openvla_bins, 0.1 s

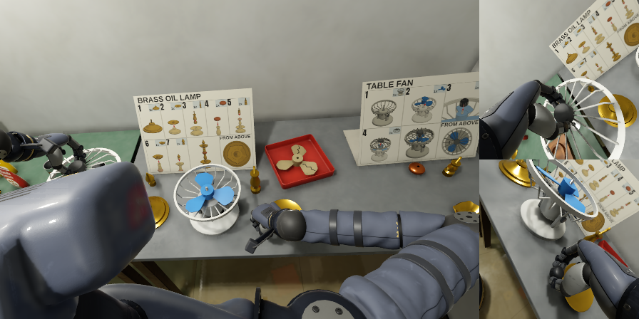R 70 215 822, 8 64 76, -51 -63 59, 19, tips 15 28 124, 24 61 125, 6 64 125, -10 40 59, -21 40 53. L -446 16 736, 9 64 76, -8 76 -64, 32, tips 16 -21 124, 25 -68 125, 7 -67 125, -10 -43 56, -22 -42 51. Camera 820, -8 -64 -76

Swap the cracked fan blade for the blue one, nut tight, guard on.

128 126 125 128 128 128 13 128 128 128 128 128 128 128 128 128 128 128 128 128 129 127 128 128 128 128 128 128 46 128 128 128 128 128 128 128 128 128 128 128 128 128 128 128
